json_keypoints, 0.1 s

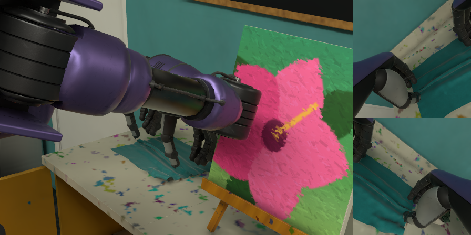R 733 176 56, -2 -1 -100, 100 -8 -2, 46, tips 26 46 218, 37 118 220, 7 118 219, -22 119 213, -48 123 191. L 759 450 58, -2 0 -100, -100 9 2, 33, tips 26 -52 218, 37 -111 219, 7 -112 220, -22 -113 213, -48 -116 191. Camera -277 -1143 824, 56 75 -36, 80 -60 -2
{"right": {"points": [735.4, 177.3, 175.7, 699.9, 179.1, 56.4, 765.8, 173.9, 55.0], "thumb": [26.5, 45.7, 217.8], "index": [36.7, 117.9, 219.6], "middle": [6.9, 118.1, 219.3], "ring": [-21.7, 119.1, 213.1], "little": [-48.3, 122.8, 190.8]}, "left": {"points": [761.9, 450.5, 177.8, 732.5, 452.6, 58.5, 785.5, 447.6, 57.2], "thumb": [26.0, -52.2, 217.8], "index": [37.0, -111.5, 219.2], "middle": [7.4, -111.9, 219.6], "ring": [-21.7, -112.8, 212.6], "little": [-48.3, -116.2, 191.3]}}

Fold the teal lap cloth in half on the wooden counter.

{"right": {"points": [733.7, 176.0, 155.7, 700.7, 179.2, 35.7, 766.7, 173.7, 35.7], "thumb": [26.7, 45.8, 217.8], "index": [36.4, 117.6, 219.9], "ring": [-21.8, 118.5, 213.1], "little": [-48.3, 123.0, 190.9]}, "left": {"points": [758.7, 450.2, 156.9, 732.4, 452.3, 36.8, 785.7, 447.5, 37.0], "thumb": [26.0, -52.7, 217.9], "index": [36.9, -111.0, 219.7], "middle": [7.4, -112.0, 219.7], "little": [-48.3, -116.4, 191.5]}}
